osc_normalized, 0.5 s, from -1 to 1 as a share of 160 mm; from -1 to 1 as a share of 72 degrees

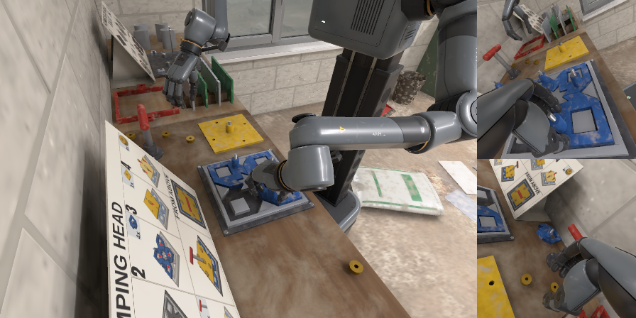R 532 -252 914, 0 0 -100, 97 26 0, 36, tips 17 20 124, 26 73 124, 6 74 124, -15 74 121. L 540 134 824, -17 -2 -99, -1 100 -2, 38, tips 16 -19 124, 26 -74 124, 6 -74 125, -15 -74 121. Camera 906 402 1324, -51 -55 -66, -75 66 2

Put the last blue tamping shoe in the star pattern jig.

[0.295, 0.152, 0.298, -0.035, 0.019, -0.094, 0.24, 0.000, 0.000, 0.000, 0.000, 0.000, 0.000, 0.000, 0.000, 0.000, 0.000, 0.000, 0.000, -0.003, 0.154, 0.314, 0.022, -0.015, 0.101, 0.20, 0.000, 0.000, 0.000, 0.000, 0.000, 0.000, 0.000, 0.000, 0.000, 0.000, 0.000, 0.000]
